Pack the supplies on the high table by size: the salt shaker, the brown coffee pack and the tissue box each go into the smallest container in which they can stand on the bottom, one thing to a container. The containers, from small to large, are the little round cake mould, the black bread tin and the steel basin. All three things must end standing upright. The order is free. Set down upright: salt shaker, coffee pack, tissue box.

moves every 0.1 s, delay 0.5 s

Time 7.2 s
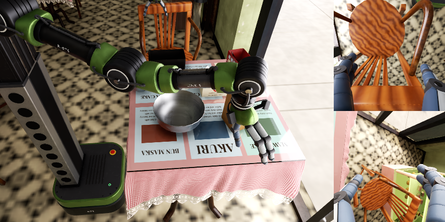C546 R562647353531583454530445422112t500435645i512564647m488564647e469608392 L476686657500600500400500491126t500575645i512426647m488426647e437605598

R504489540510522496500
R503490540510522497500
R501493539511522497500
R500495538511522498500
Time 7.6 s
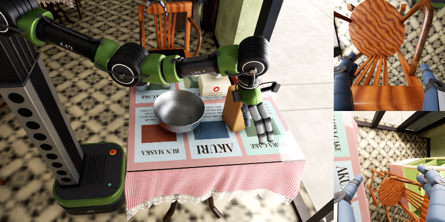C546 R566641366526585454505451413112t500435645i512564647m488564647e471608397 L476686657500600500400500491126t500575645i512426647m488426647e437605598

R500496537511522498500
R500498537510522499500
R500500537510522499500
R500502537510523499500
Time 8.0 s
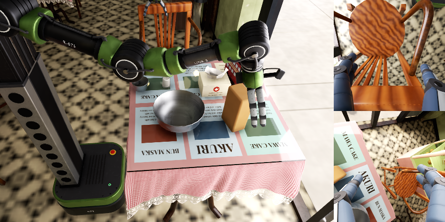C546 R567637380519589458480462410112t500435645i512564647m488564647e472608403 L476686657500600500400500491126t500575645i512426647m488426647e437605598

R500504536511523499500
R501505535511523499500
R501507533511522500500
R501509534510522500500
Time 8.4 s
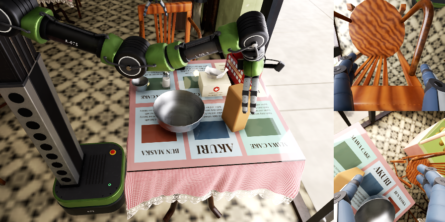C546 R568637393510593465457473414112t500435645i512564647m488564647e473608408 L476686657500600500400500491126t500575645i512426647m488426647e437605598

R501510533510522499500
R503510533511522498500
R504509532511522498500
R505509531511522498500
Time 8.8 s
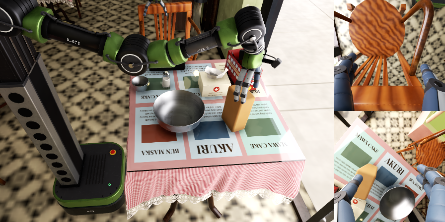C546 R568638405503597475435483426112t500435645i512564647m488564647e473609412 L476686657500600500400500491126t500575645i512426647m488426647e437605598

R505509528510520498500
R505508522509516497500
R503505513506511498500
R501502506
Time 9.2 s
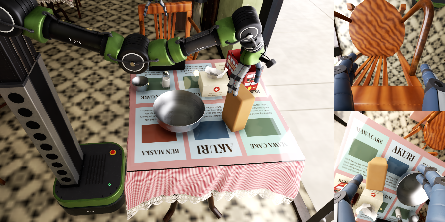C546 R569641417499599487418491443112t500435645i512564647m488564647e473611417 L476686657500600500400500491126t500575645i512426647m488426647e437605598

hold
hold
hold
hold
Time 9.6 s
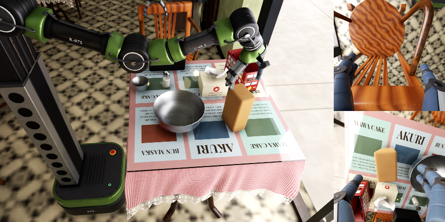C546 R571645427499600499407499463112t500435645i512564647m488564647e472614421 L476686657500600500400500491126t500575645i512426647m488426647e437605598

hold
R497499498
hold
R497499497
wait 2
R498499499
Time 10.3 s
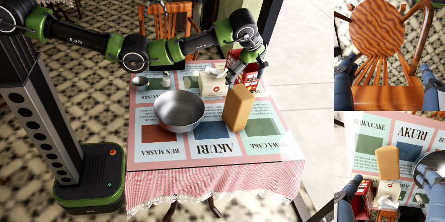C546 R572645428499600500407499464112t500435645i512564647m488564647e472614421 L476686657500600500400500491126t500575645i512426647m488426647e437605598

hold
R498502499
R498508499
R499517499500501499500
